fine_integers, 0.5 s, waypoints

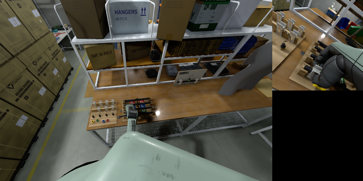R 284 -444 77, 7 3 -100, 45 -89 1, 25, tips 19 31 148, 31 75 150, 8 76 150, -13 51 68. Base. Head -69 49. Camera 58 -73 911, 24 -61 -75, -93 -36 0
28409,-44374,7663,-30413,-7280,-1158,2530,1918,3099,14840,3077,7488,14988,798,7589,14960,-1346,5116,6834,0,0,0,-12001,8506

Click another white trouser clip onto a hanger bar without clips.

32945,-44254,12935,-30387,-7280,-1123,3365,1914,2916,14836,3083,8234,14969,798,8284,14953,-1342,4877,7851,-6,0,5,-11998,8505
